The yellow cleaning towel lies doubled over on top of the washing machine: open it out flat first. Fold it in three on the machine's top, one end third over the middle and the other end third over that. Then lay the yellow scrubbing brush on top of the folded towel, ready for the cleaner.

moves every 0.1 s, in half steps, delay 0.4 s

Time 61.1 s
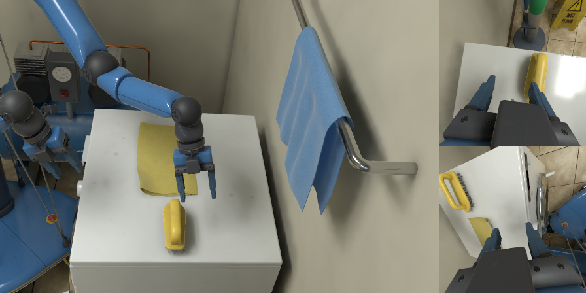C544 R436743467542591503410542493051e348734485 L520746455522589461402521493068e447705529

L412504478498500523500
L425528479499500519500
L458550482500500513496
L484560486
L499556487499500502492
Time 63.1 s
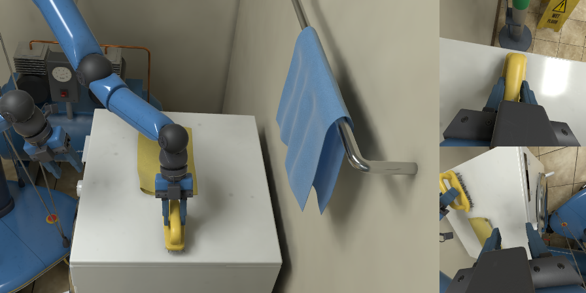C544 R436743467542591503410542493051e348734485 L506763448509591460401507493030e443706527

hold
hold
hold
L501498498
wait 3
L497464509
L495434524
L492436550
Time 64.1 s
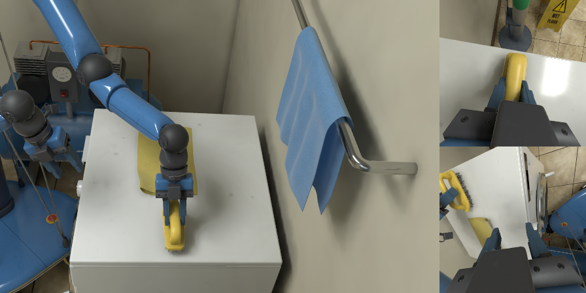C544 R436743467542591503410542493051e348734485 L506763447509591460401507493030e443706527

L487454576
L484476596
L485492605
L483498609
L483498609
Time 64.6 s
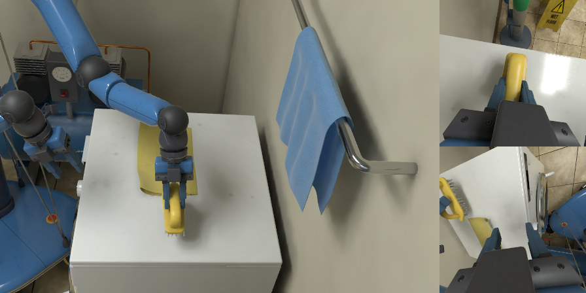C544 R436743467542591504410542493051e348734485 L504751457510591460401507493030e440713533

L483498609
L482498608
L481498610
L482500606
L485514594
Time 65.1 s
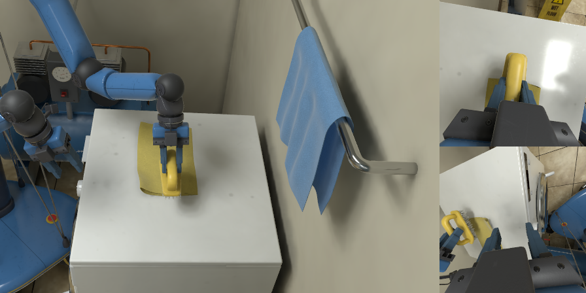C544 R436743467542591504410542493051e348734485 L500750487510591459401507493030e431726550

L489530577
L493542549
L495546524
L499538508
L499526502
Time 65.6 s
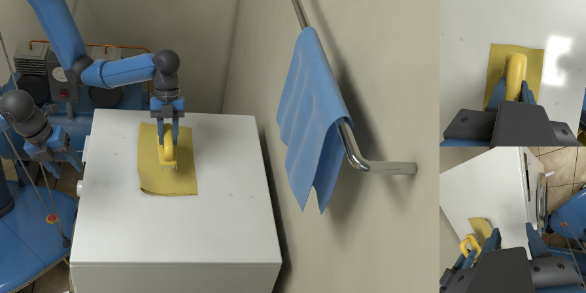C544 R436743467542591503410542493051e348734485 L496753513509591459401507493030e422732563

L500512500
hold
hold
hold
L499498502500500500538
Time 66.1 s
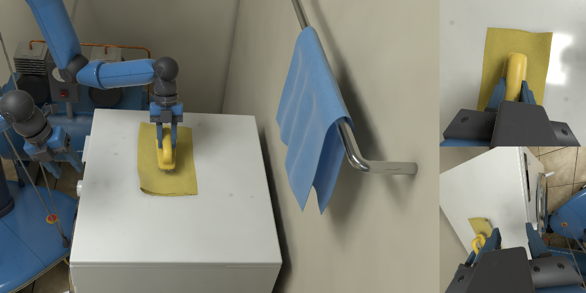C544 R436743467542591503410542493051e348734485 L495762516509591460401507493030e419734565

hold
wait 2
L498500499
hold
L500500500
hold
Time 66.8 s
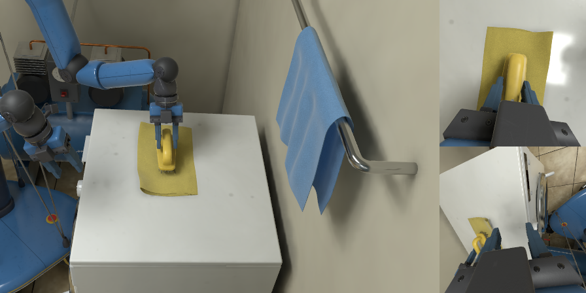C544 R436743467542591503410542493051e348734485 L495762516509591460401507493052e419734566

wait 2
L500472500498500495500
L501444498495500490500
L499434497493500489500
L499432497493500489500
L503426499491500484500
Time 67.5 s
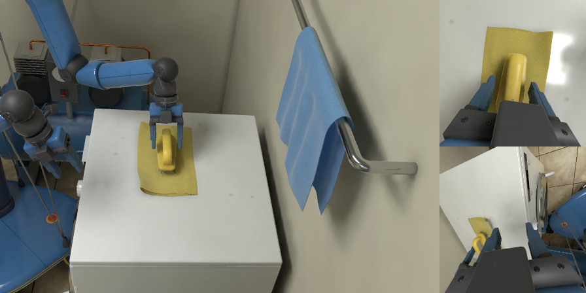C544 R436743467542591503410542493051e348734485 L495761516510591459401507493068e418734566

L507418498490500481500
L507414498488500481500
L505420498490500481500
L503452499493500489500
L501484498
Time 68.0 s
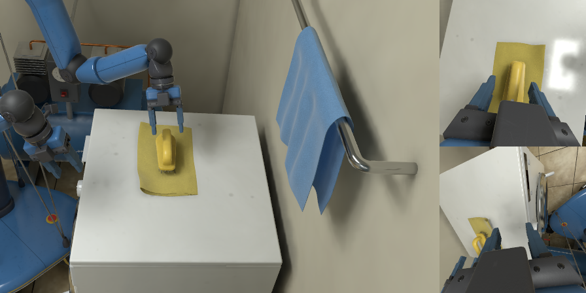C544 R436743467542591503410542493051e348734485 L496742515522586453402520492068e419734566

hold
hold
hold
hold
hold
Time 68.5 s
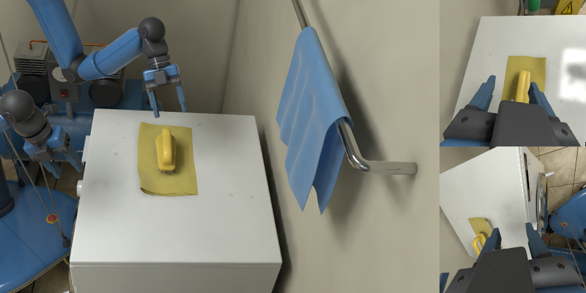C544 R436743467542591503410542493051e348734485 L497728515530580448405530490068e421733565

L499502502
hold
L500500500
hold
hold
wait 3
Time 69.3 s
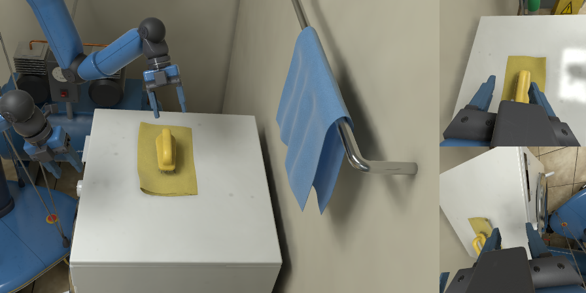C544 R436743467542591503410542493051e348734485 L497729515530580448405530490068e421733565

hold
hold
hold
hold
hold
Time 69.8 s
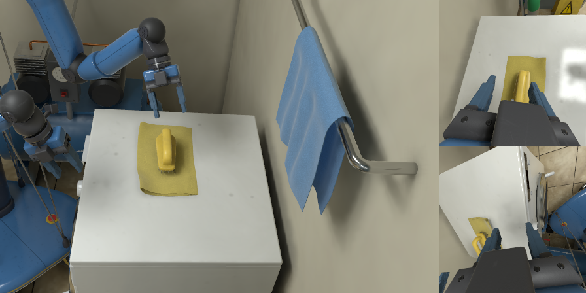C544 R436743467542591503410542493051e348734485 L497729515530580448405529490068e421733565

done
